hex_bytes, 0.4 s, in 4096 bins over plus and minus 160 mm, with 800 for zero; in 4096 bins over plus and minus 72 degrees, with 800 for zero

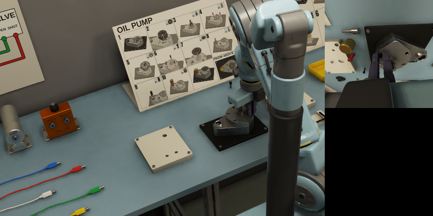R 167 901 1102, 0 100 -1, -83 0 -55, 8. Camera 972, -7 61 79, 99 12 0

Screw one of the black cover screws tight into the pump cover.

8007F88068067FE808ADA
